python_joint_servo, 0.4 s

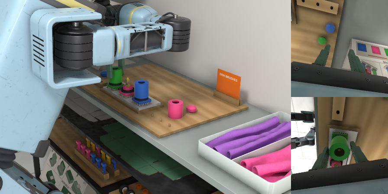R joints 116 0 -90 100 -93 90 -11, 379 86 89, 0 1 -100, 93 36 0, 56. L joints 134 62 -102 115 96 -88 52, 460 305 139, 1 0 -100, 1 100 0, 49. Torso joints 382. Base. Camera -385 -1217 612, 52 76 -38, 82 -57 0
right.servo_j([2.016, 0.005, -1.564, 1.744, -1.629, 1.579, -0.195])
right.gripper.move(0.056)
left.servo_j([2.333, 1.075, -1.781, 2.009, 1.683, -1.531, 0.907])
left.gripper.move(0.049)
torso.move(0.382)
base.move(0.000, 0.000, 0.000)

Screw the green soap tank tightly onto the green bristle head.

right.servo_j([2.014, 0.003, -1.564, 1.745, -1.634, 1.583, 0.324])
right.gripper.move(0.042)
left.servo_j([2.332, 1.075, -1.782, 2.008, 1.683, -1.530, 0.907])
